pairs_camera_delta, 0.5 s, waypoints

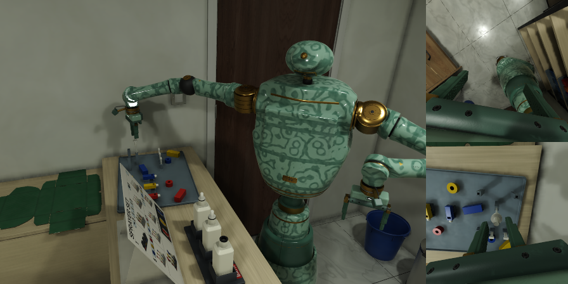R -401 -38 1631, -2 91 42, -53 -37 77, 34. L 515 271 1095, -1 91 42, -90 -19 38, 110. Base. Camera 1694, 1 -91 -42

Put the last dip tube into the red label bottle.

R: position x=-1 y=+16 z=+7 rotation rx=+0.1 ry=+0.0 rz=-0.1 | L: position x=+0 y=+0 z=+0 rotation rx=-0.2 ry=+0.0 rz=-0.1 | base forward=+0 left=+0 turn_left=+0.0
